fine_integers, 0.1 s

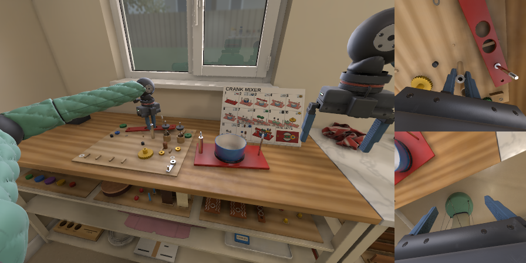R 556 -147 261, 0 0 -100, 0 -100 0, 110. L 753 544 82, 0 0 -100, 94 -34 0, 20. Base. Camera 145 36 457, 82 33 -48, 37 -93 0
55644,-14683,26124,31393,-1,-30,11000,75278,54447,8186,25723,18011,-7,2029,0,0,0

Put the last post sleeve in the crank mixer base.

55652,-14679,26123,31390,0,-28,11000,75234,54454,8232,25727,18006,1,1123,1,0,0
